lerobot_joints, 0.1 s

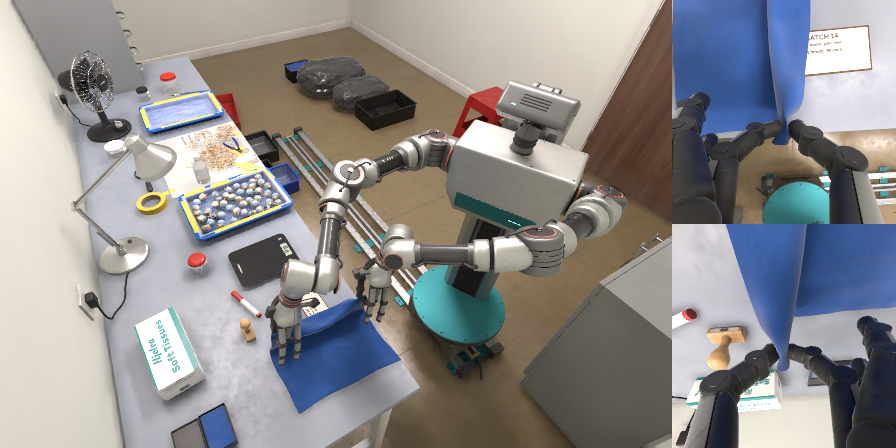R joints 97 25 -109 56 87 -68 -30, 830 -345 103, 33 -15 -93, 43 90 1, 3, tips 0 -13 144, 23 77 145, 0 8 144, -23 78 145. L joints 104 -13 -111 60 -82 58 -49, 592 -214 103, 36 -22 -91, -55 -83 -1, 3, tips 0 13 144, 23 -78 145, 0 -8 144, -23 -77 146. Torso joints 550. Base. Camera 1160 79 1084, -57 -39 -72, -56 83 0
{"right_j1.pos": 96.9, "right_j2.pos": 24.9, "right_j3.pos": -109.3, "right_j4.pos": 56.0, "right_j5.pos": 86.6, "right_j6.pos": -68.1, "right_j7.pos": -30.4, "right_grip.pos": 2, "right_thumb_x.pos": 0.0, "right_thumb_y.pos": -12.6, "right_thumb_z.pos": 143.7, "right_index_x.pos": 23.0, "right_index_y.pos": 77.0, "right_index_z.pos": 145.3, "right_middle_x.pos": 0.0, "right_middle_y.pos": 7.7, "right_middle_z.pos": 144.0, "right_ring_x.pos": -23.0, "right_ring_y.pos": 77.8, "right_ring_z.pos": 144.6, "left_j1.pos": 104.1, "left_j2.pos": -13.4, "left_j3.pos": -110.6, "left_j4.pos": 59.6, "left_j5.pos": -82.4, "left_j6.pos": 57.8, "left_j7.pos": -49.4, "left_grip.pos": 2, "left_thumb_x.pos": 0.0, "left_thumb_y.pos": 12.8, "left_thumb_z.pos": 143.9, "left_index_x.pos": 23.0, "left_index_y.pos": -77.7, "left_index_z.pos": 145.4, "left_middle_x.pos": 0.0, "left_middle_y.pos": -7.6, "left_middle_z.pos": 143.8, "left_ring_x.pos": -23.0, "left_ring_y.pos": -77.3, "left_ring_z.pos": 145.5, "t1.pos": 550.0, "forward.pos": 0.0, "left.pos": 0.0, "turn_left.pos": 0.0}

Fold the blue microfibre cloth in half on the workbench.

{"right_j1.pos": 95.9, "right_j2.pos": 21.4, "right_j3.pos": -109.0, "right_j4.pos": 54.7, "right_j5.pos": 83.7, "right_j6.pos": -65.9, "right_j7.pos": -27.2, "right_grip.pos": 0, "right_thumb_x.pos": 0.0, "right_thumb_y.pos": -3.2, "right_thumb_z.pos": 139.8, "right_index_x.pos": 23.0, "right_index_y.pos": 77.3, "right_index_z.pos": 145.4, "right_middle_x.pos": 0.0, "right_middle_y.pos": -4.3, "right_middle_z.pos": 138.4, "right_ring_x.pos": -23.0, "right_ring_y.pos": 77.9, "right_ring_z.pos": 144.5, "left_j1.pos": 103.9, "left_j2.pos": -9.0, "left_j3.pos": -110.9, "left_j4.pos": 61.2, "left_j5.pos": -81.7, "left_j6.pos": 59.4, "left_j7.pos": -52.6, "left_grip.pos": 0, "left_thumb_x.pos": 0.0, "left_thumb_y.pos": 2.4, "left_thumb_z.pos": 139.4, "left_index_x.pos": 23.0, "left_index_y.pos": -77.6, "left_index_z.pos": 145.4, "left_middle_x.pos": 0.0, "left_middle_y.pos": 3.4, "left_middle_z.pos": 138.8, "left_ring_x.pos": -23.0, "left_ring_y.pos": -77.6, "left_ring_z.pos": 145.5, "t1.pos": 550.1, "forward.pos": -0.1, "left.pos": -0.2, "turn_left.pos": 0.0}
